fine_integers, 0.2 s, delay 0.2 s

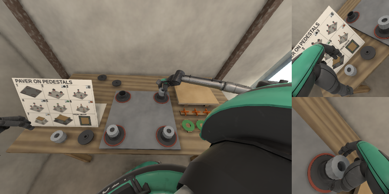R 490 -403 79, -1 0 -100, 98 -21 -1, 77, tips 15 1 124, 23 93 126, 7 93 125, -10 40 66, -21 39 60. L 400 298 232, 0 0 -100, -71 70 0, 84, tips 15 2 124, 23 -96 126, 6 -96 125, -10 -40 66, -21 -39 59. Base. Head -28 45. Camera 98 -38 585, 58 -33 -74, -47 -88 3
49003,-40322,7874,-24471,-19675,125,7695,1527,73,12446,2331,9258,12571,656,9279,12549,-1014,4046,6563,-2103,3922,5976,40045,29803,23172,-12135,28976,-72,8360,1535,241,12449,2339,-9600,12551,603,-9638,12507,-976,-3981,6604,-2121,-3900,5924,0,0,0,-4872,7851

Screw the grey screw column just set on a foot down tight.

48988,-40473,7939,-18686,-25222,51,7716,1543,30,12445,2330,9262,12569,653,9355,12540,-980,4081,6500,-2162,3893,5989,40055,29802,23167,-12134,28977,-67,8398,1540,283,12437,2333,-9592,12554,607,-9655,12508,-980,-3980,6614,-2104,-3903,5931,-5,3,-1,-4864,7851
